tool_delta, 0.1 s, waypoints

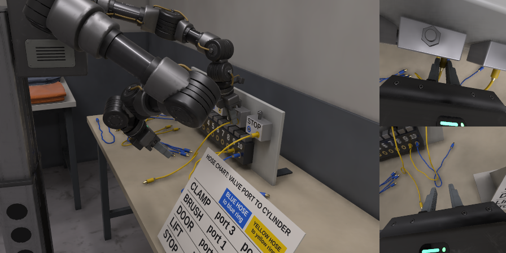R -62 492 1015, 64 71 30, 42 0 -91, 30. L 182 490 1303, 31 94 14, 42 0 -91, 16. Base. Camera 687, 1 37 93, 100 -3 0

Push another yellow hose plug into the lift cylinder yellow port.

R500499501 L501498500500500501514 B500500500
